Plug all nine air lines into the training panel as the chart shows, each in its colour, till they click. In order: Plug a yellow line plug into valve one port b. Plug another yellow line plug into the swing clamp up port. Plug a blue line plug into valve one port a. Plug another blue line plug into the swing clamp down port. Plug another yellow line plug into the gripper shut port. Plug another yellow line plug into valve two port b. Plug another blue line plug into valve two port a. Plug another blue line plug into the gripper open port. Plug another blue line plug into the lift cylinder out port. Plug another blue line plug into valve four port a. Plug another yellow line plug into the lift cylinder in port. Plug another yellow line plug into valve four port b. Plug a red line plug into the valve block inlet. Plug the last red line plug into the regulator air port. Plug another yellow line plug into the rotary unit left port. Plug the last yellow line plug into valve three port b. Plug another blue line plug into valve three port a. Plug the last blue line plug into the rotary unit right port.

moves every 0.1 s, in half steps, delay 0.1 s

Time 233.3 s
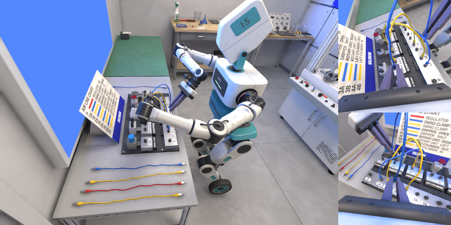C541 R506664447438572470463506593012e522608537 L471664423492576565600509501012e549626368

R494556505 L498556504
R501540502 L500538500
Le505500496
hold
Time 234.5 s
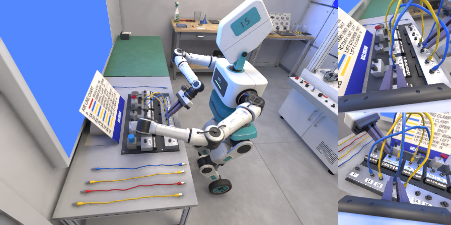C541 R503680450433570474464500593012e520617535 L470681426492571570599500511012e550635368

hold
R503510500
hold
R503512500502498496500 L500510500
R503518500 L500518500
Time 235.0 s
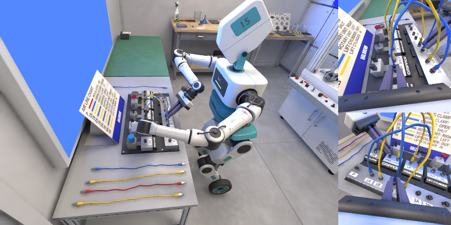C541 R503681450433569474464500593011e520618534 L470681426492570571599500511012e550636368

R503526500e500506494 L500528500
R502534499e499508496 L500536500
R502536499 L500540500
R502532499 L502532499
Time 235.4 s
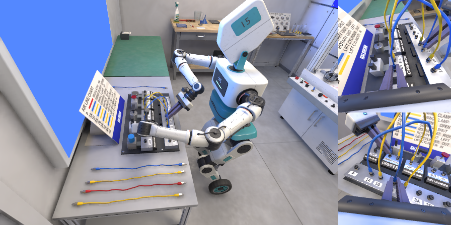C541 R503683450432568474464500593011e520618534 L470683427491569572599501511012e550637368

hold
hold
R502516499 L502516499
R502500499 L500502497
R503498500 L500498497
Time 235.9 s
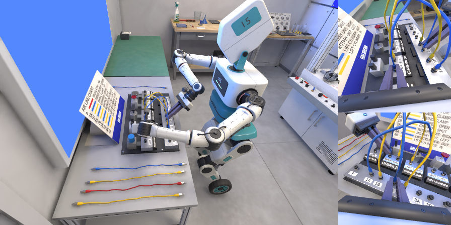C541 R503683450431568474464500593011e519618534 L470683427491569572599501511012e550637368

R503496500
hold
hold
R503496500500500500513 L500498497498500501513
hold
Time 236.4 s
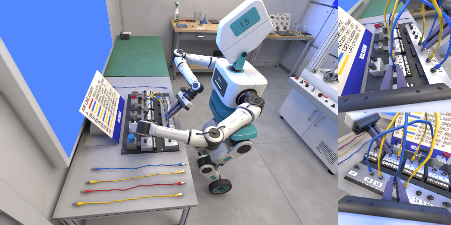C541 R503683450434571474464500593011e520617535 L470683427492570571599500511012e550637368

hold
L502498499
hold
R500502500
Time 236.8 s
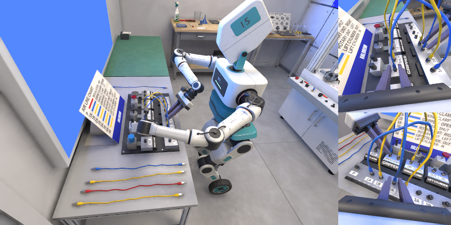C541 R503682450434571474464500593024e520617535 L470683426492571570599501511025e550636368

R518488505 L503486482500500500492
R550462517 L505460448
R564450513496500495500 L516452425498490494500
R557462489489502488500 L533464426490470485500
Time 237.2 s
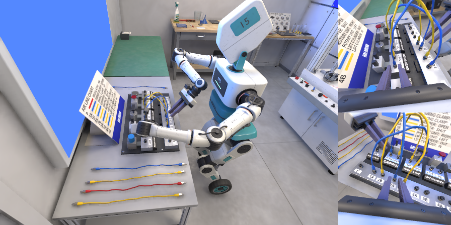C541 R510677452435571474463501593024e520615535 L471677419491571570599500512023e551635366

R541482461484502482500e501498486 L548486434486454478500
R531498441480500477500 L560504441484448476500
R530506431476500473500e496514490 L572516445484446476500e589476438
R533510428471500470500e495544491 L581522444483446475500
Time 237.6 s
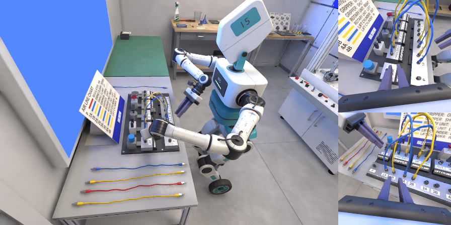C541 R518673444443575466465515593024e520615532 L481675406482579559591490541017e566630352

R542510426467496468500e491566505 L590524442485448474500
R550508429460492463500e495572518 L597524438485448474500
R555504438457490463500e498574534 L600520438483448475500
R556502448457488463500e503578540 L596518445482448473500
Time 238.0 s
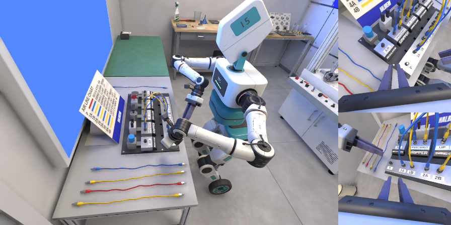C541 R528676427467575443472550582024e519626532 L503680391477590538560482578017e586626342

R548500455461486468500e507574539 L585514452482448471500
R539498460466484471500e511566533 L575510458481448472500
R534498460470484475500e511558525 L566510466481448472500
R528502459475486477500e511548512 L559514470481446472500
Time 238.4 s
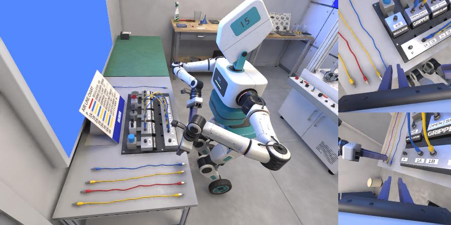C541 R539675417491562422480575562024e520641540 L521683381484597517521487597017e599625339

R520506459477490480500e510540502 L548520476482450473500
R512508460481492485500e509534492 L536526484484458479500
R508508469488494489500e506522489 L523524490490470485500
R502504485e503512495 L509512495493486492500
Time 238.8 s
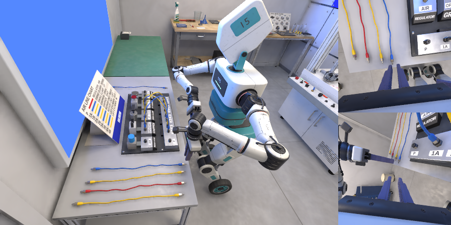C541 R542677408504550413486586549024e522650540 L530688377498600501485498599017e598625339

hold
hold
L500500500
L500514497502506499500
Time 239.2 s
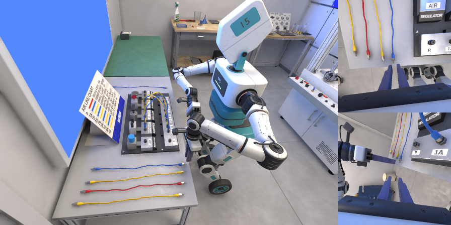C541 R543677407505549413487587548024e523652539 L531688377500600499481501598017e596625340

L501538492502516499500
L501554492500516500500
L502556496500510500500
L502542499500504500484
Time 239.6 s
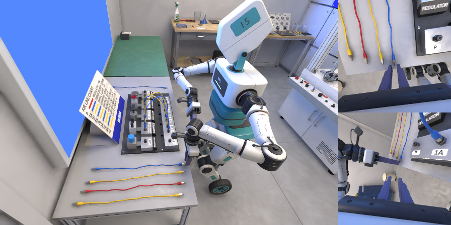C541 R543677407505549413487587548024e523652539 L531697375501600500490500600017e597627340

L500520500
hold
hold
hold
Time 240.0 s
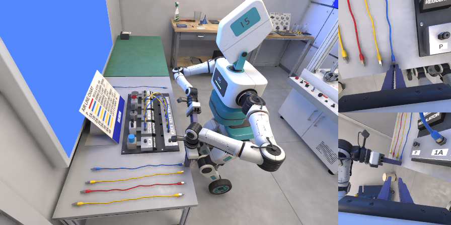C541 R543677407505549413487587548024e523652539 L531701375501600500491500600005e597628340

hold
R500502497 L510492499506506500500
R503506492 L530476500513520499500
R505510485 L534474499521532497500
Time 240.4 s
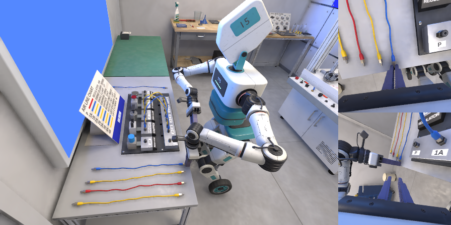C541 R543677407505549413487587548024e523652539 L533700375501600503495497600005e598628339

R504514478 L521484497530538492500
R503518470500498500500 L507494496535542491500
R506520468 L499498498537544494500
R508520464 L499498498538542498500
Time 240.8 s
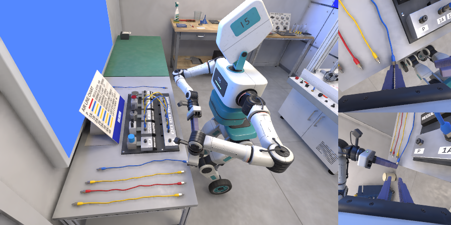C541 R544680401506549413486587547024e523654534 L537696375509597524523474594005e604628339

R507522462e508512461 L502498499539540505500
R504524456e510512460 L516502494539536514500
R502526453e511512455 L538506485538530525500
R499526453e511510458 L555510484533522532500
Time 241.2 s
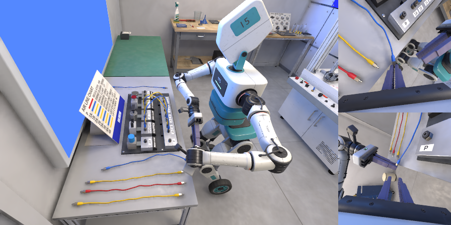C541 R545685392506549413487587547024e525657526 L539696374514586548550452572005e603629339

R496522459500502500500e511506461 L563514490525514534500
R495514470 L550514496514508528500
R497508487 L523506499
L506502500
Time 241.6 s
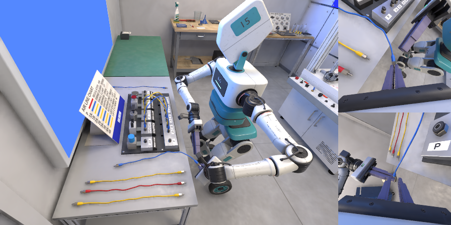C541 R544690384506549413487587548024e527658518 L550699372500579561567455559005e622628339

hold
L500500500
hold
R501504489
R502512469
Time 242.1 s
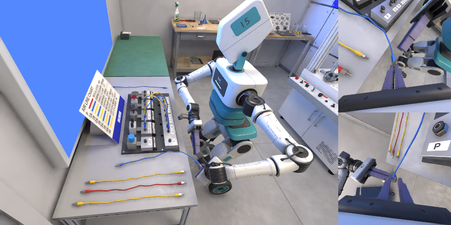C541 R544690384506549413487587548024e528659517 L550699372501579561567455559005e622628339

R504520456 L500500500501500502500
R503524455
R502518466
hold
